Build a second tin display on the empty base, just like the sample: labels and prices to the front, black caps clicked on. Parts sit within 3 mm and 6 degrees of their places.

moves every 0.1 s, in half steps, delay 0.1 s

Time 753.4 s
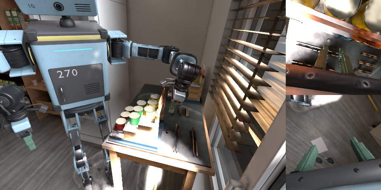C527 R383614356500600500568500427077e307550346 L535604398477596515528492596024e541547466

L499598504492538510500e492538491
L498576506494526506500
L500542500495514503500
L502520501
hold
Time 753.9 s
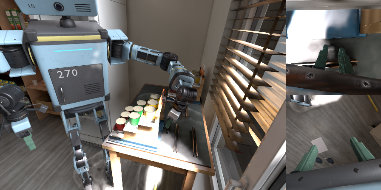C527 R383614356500600500568500427077e307551346 L534625399474595517552500585024e539554463

hold
hold
L498526499
L496550499499500502500
L496550501
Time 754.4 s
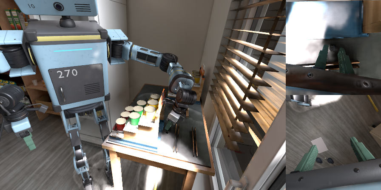C527 R383614356500600500568500427077e307551346 L534631398473595516552500585024e539556462

L500530500
L502514501
L500504500
hold
L500500500500500500476
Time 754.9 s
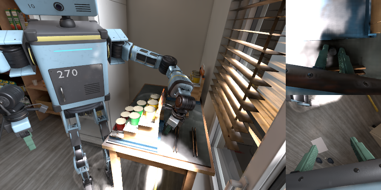C527 R383614356500600500568500427077e307551346 L534634398473595516552500585024e538558462

L500500500
hold
hold
L500498500
L500486500
L500472500
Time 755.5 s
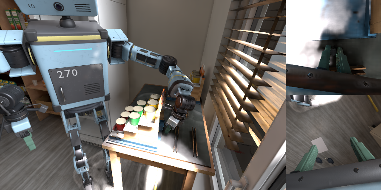C527 R383614356500600500568500427077e307551346 L534633398473595516552500585015e538558462

L500456500
L500450500
L500466500
L500488500
hold
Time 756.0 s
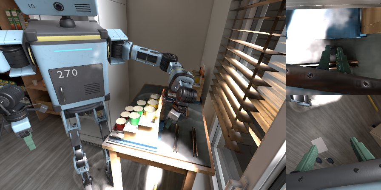C527 R383614356500600500568500427077e307551346 L534624398473595516552500585015e539554464

hold
L504470508501502498500e505480510
L509436518499506497500e509466522
L516406527499514497500e510458533
L519392538498524499500e509456535
L521386549498538499500
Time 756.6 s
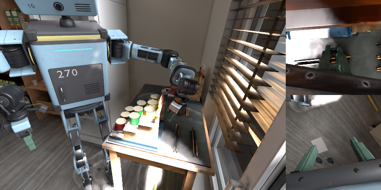C527 R383614356500600500568500427077e307550346 L536609403476596517559500581015e541546470

L519388563500548500500
L509398575503558499500
L496406575502562501500
L479424556502556501500
L468444532504544499500
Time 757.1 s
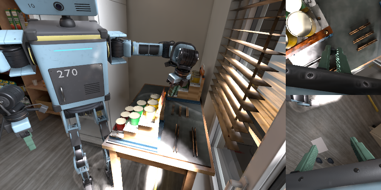C527 R383614356500600500568500427077e307550346 L538581420487596525590501544015e542537483

L460466508504532499500
L458482492504520501500e502486482
L473492493501510503500
L489496496
hold
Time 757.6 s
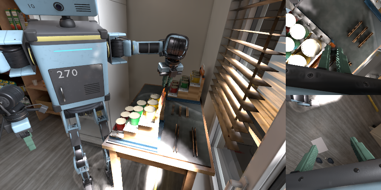C527 R383614355500600500568500427077e307551346 L530575422493595530597500524015e542535481

hold
hold
hold
L500520500503500499500
L498536499
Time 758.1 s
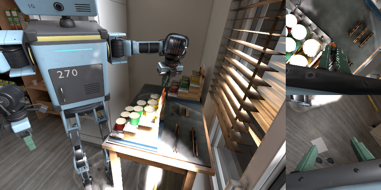C527 R383614356500600500568500427077e307551346 L530576422493595530597500524015e542535480

L498532499501500498500
L500518500
L502510501
L500510500
L500516500
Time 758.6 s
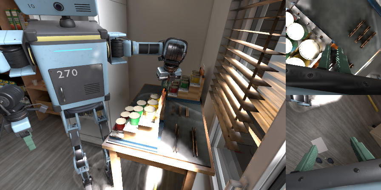C527 R383614356500600500568500427077e307551346 L529580421493595530597499524015e542537481

L499522502
hold
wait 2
L501522504
hold
L501518503
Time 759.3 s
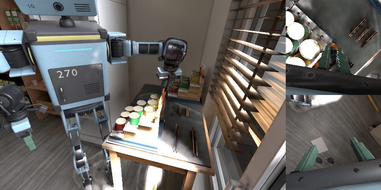C527 R383614356500600500568500427077e307551346 L529581421493596529597500524015e542537481

L501516503
hold
L501520503
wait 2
L501514503
L501506503
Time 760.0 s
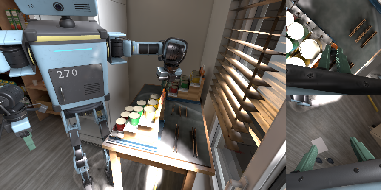C527 R383614356500600500568500427077e307551346 L529581421493595529597500524015e542537481

L501502503
L499498502
L499496502
hold
L500500500
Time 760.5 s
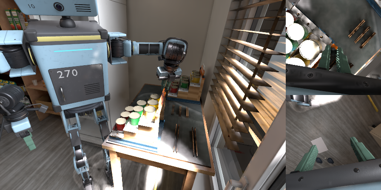C527 R383614356500600500568500427077e307551346 L529580422493595530597499524015e542537481

hold
hold
hold
L500498500
L500496500
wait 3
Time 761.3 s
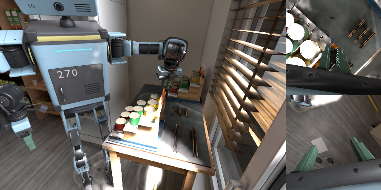C527 R383614356500600500568500427077e307551346 L529579422493595530597499524015e542537481

L500492500
L500484500
L500488500
hold
L500506500
L500512500
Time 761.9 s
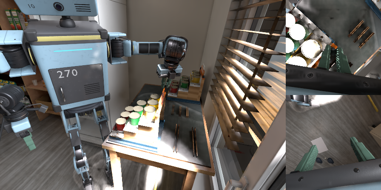C527 R383614356500600500568500427077e307551346 L529577422493595530597499524015e542536480

L500516500
L500514500
L500516500
L500516500
hold
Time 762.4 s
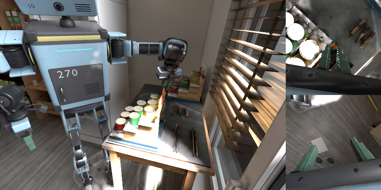C527 R383614356500600500568500427077e307550346 L529580422493595530597499524015e542537481

L500512500502500501513
hold
hold
L499512502
hold
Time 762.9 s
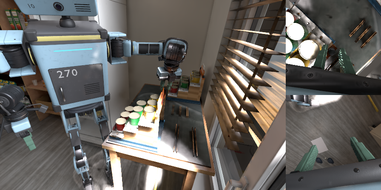C527 R383614356500600500568500427077e307551346 L529580421493595530597500524027e542537481

L501502503
L501494503
L499484502
L497478501
L498486506
L499496510
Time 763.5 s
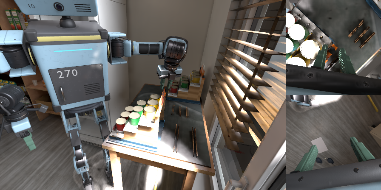C527 R383614356500600500568500427077e307551346 L529577422493595530597499524028e542536481

hold
hold
L498502499500500500472
hold
hold
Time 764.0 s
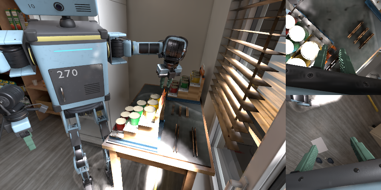C527 R383614356500600500568500427077e307551346 L529577423493595530597499524020e542536481

hold
hold
L500506500
L500514500
L500518500
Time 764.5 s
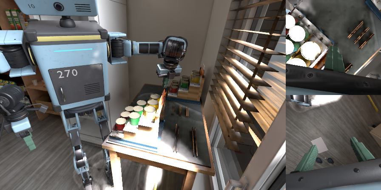C527 R383614356500600500568500427077e307551346 L529578423493595530597499524000e542537482

L500518500
L500520500
L502524501
hold
L501520503502500501500
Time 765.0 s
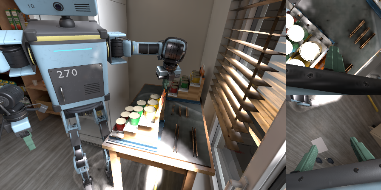C527 R383614356500600500568500427077e307551346 L529580423494595530597499524000e542537482

L501512503e499496502
L501500503
L501490503
L500484500
L500486494
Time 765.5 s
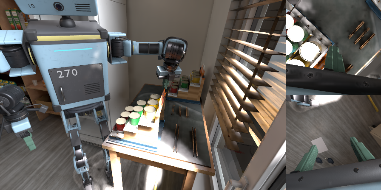C527 R383614356500600500568500427077e307550346 L529578423493595531597499524000e542536482

L501494490500500500528
L503500492
hold
hold
L500502500
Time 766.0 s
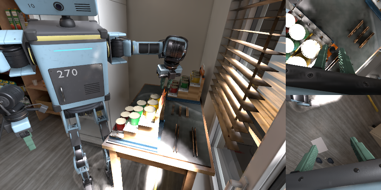C527 R383614356500600500568500427077e307550346 L529577422493595531597499524028e542536480

L500512500
L500522500
L500526500
L500522500
L500514500
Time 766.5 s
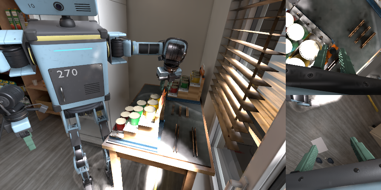C527 R383614356500600500568500427077e307550346 L529582422493595531597499524028e542537481

hold
hold
L500500500500500500472
hold
hold
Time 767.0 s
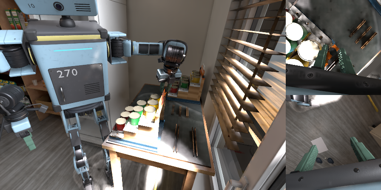C527 R383614356500600500568500427077e307550346 L529583422493595531597499524016e542537481

L500502500
hold
L500498500
L500496500
hold
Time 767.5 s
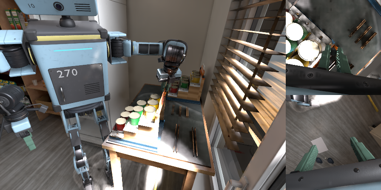C527 R383614356500600500568500427077e307550346 L529582422493595531597499524015e542537481

hold
hold
L500498500
L500496500
L500496500
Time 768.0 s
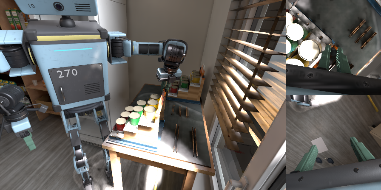C527 R383614356500600500568500427077e307550346 L529581422493595531597499524015e542537481

hold
hold
L500484500
L500470500
L500476500
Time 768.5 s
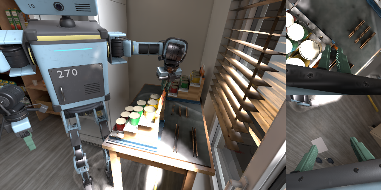C527 R383614356500600500568500427077e307550346 L529578422493595531597499524015e542536480

L500494500
L500508500
L500514500
L500514500
L500514500
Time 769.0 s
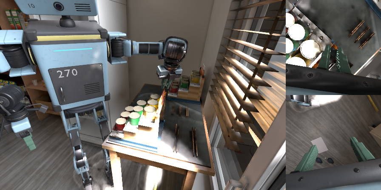C527 R383614356500600500568500427077e307550346 L529579422493595531597499524015e542537480

L500518500
L500522500
L500516500
L500506500500500500513
hold
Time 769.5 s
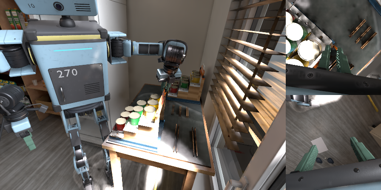C527 R383614356500600500568500427077e307550346 L529582422494595531597499524017e542538481

hold
hold
L500498500
L500486500
L500474500
L500472500
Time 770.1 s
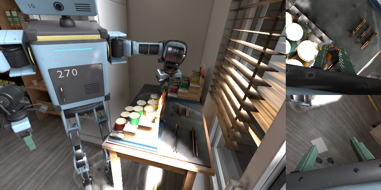C527 R383614356500600500568500427077e307550346 L529581422493595531597499524028e542537480

L500478500
L499488504
L497496509
hold
L499500504
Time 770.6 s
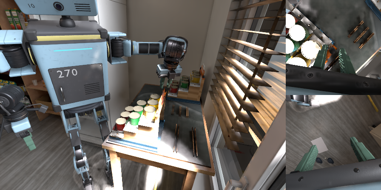C527 R383614356500600500568500427077e307550346 L529577423493595531597499524028e542537481

hold
L500500500500500500472
hold
hold
hold
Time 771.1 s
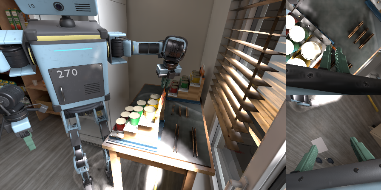C527 R383614356500600500568500427077e307550346 L529577423493595531597499524000e542537481

hold
hold
L500504500
L500510500
L500516500
L500518500e501498503
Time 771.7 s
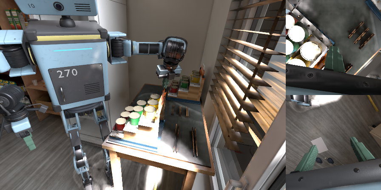C527 R383614356500600500568500427077e307550346 L529579423493595531597499524000e542537482

L500520500
L500528500
L501530503
hold
L501522504
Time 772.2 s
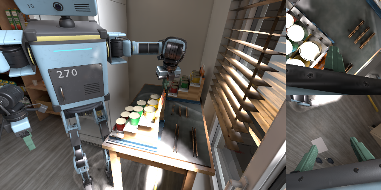C527 R383614356500600500568500427077e307551346 L529580423494595530597498524000e542536482

L501508503
L501496503
L501486503
L501482498
L501490492
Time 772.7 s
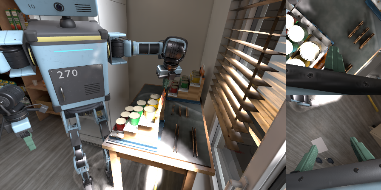C527 R383614356500600500568500427077e307551346 L529577423493595531597499524000e542536481

L501498490500500500528
hold
hold
hold
hold
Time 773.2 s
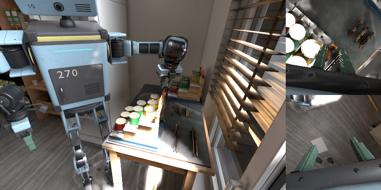C527 R383614356500600500568500427077e307551346 L529577422494595530597499524028e542536480

hold
L500508500
L500518500
L500526500
L500524500
L500518500
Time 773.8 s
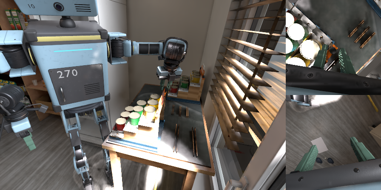C527 R383614356500600500568500427077e307551346 L529581421493595531597499524028e542537481

hold
L500502500
L500500500500500500472
hold
hold
hold
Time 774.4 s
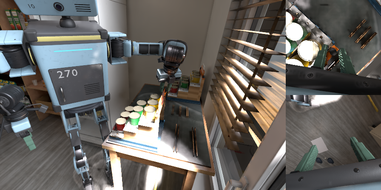C527 R383614356500600500568500427077e307551346 L529583422493595531597499524028e542538481

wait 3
L500498500
L500494500
hold
hold
L501498498
L501500498500500500513
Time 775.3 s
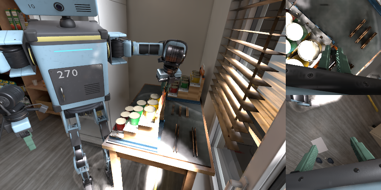C527 R383614356500600500568500427077e307551346 L529582422493595531597499524015e542538481

hold
hold
hold
L500498500
L499476502
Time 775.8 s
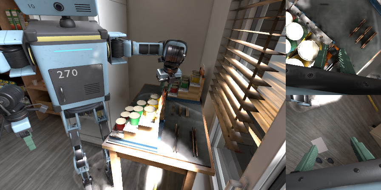C527 R383614356500600500568500427077e307551346 L529582421493595531597499524028e542538480

L499456502
L500460506501494498500
L502480513499486496500
L503502528499472491500e497492535
L502520543497458489497
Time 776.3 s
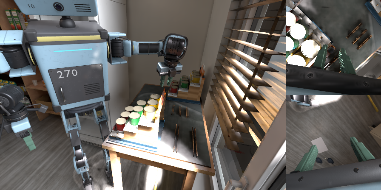C527 R383614355500600500568500427077e307551346 L530575425494595529594496535028e542535484

L502536556499444485500
L504548563497434482500
L506552563495430484500
L506552565495428484500
L506552565497428484500
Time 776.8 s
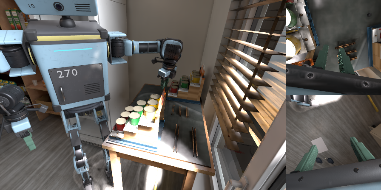C527 R383614356500600500568500427077e307550346 L531588441493597522555486582025e538537506

L508550564496426486500
L510548565494426487500
L509546566494426487500e453494583
L508546570496426488500
L507546572496426488500
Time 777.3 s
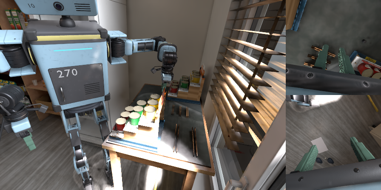C527 R383614356500600500568500427077e307550346 L533601459493599512488487598025e526535528

L504546575499426489500
L504542577500426487500
L501542578497426489500e437488557
L501542578497426489500e435492554
L502540577495426490500e435494548
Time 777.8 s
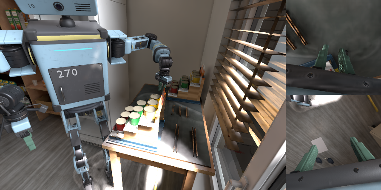C527 R383614356500600500568500427077e307551346 L533613480497600507426493567025e510532544

L501536572494428492500e437494544
L502540570493428496500e442500535
L502540564492432497500e449508527
L502534549494446498500
L502526532498462499500
